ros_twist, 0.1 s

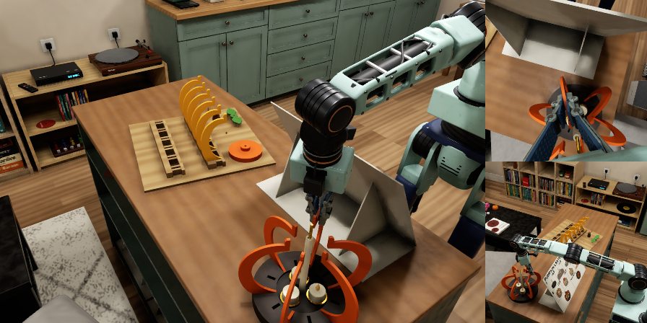R 659 49 188, -22 -12 -97, -52 86 1, 5. Base. Camera 1094 435 716, -44 -68 -58, -84 54 0

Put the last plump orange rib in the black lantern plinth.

twist: {linear: {x: -0.015, y: -0.003, z: -0.008}, angular: {x: 0.00, y: 0.00, z: 0.00}}
gripper: {position: 0.000}
cmd_vel: {linear: {x: 0.000, y: 0.000}, angular: {z: 0.00}}
